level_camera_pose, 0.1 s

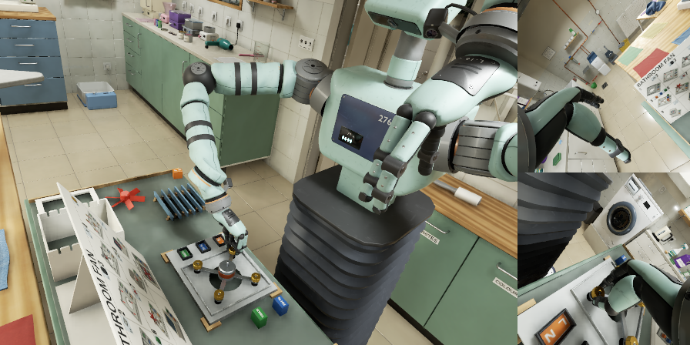R 18 609 641, 0 100 1, 77 1 -64, 5, tips 11 28 103, 14 53 105, 5 36 57. L 152 143 263, 0 100 0, 76 0 65, 81, tips 13 10 103, 18 -89 104, 3 -90 105. Base. Camera 1512, 7 51 86, 99 -14 0
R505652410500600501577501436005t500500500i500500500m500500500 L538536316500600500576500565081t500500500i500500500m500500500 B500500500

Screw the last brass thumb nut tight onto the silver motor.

R504652410499600501563501422000t507533482i506466480m500500497
